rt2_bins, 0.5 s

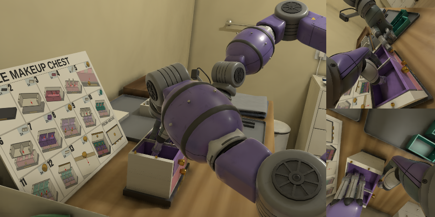R 538 -2 88, 25 90 -35, -5 -35 -94, 1, tips 9 36 124, 16 58 125, 7 45 63, -11 43 56. L 603 45 87, 27 -2 -96, 1 100 -2, 30, tips 15 -24 125, 21 -69 126, 4 -69 125, -13 -70 122. Base. Camera 419 728 426, 24 -92 -32, -95 -28 9

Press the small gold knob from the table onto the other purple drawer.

0 125 128 128 128 128 128 255 128 128 128 128 128 128 128 128 128 128 128 128 128 128 128 128 128 128 159 128 128 128 128 128 128 128 128 128 128 128 128 128 128 128
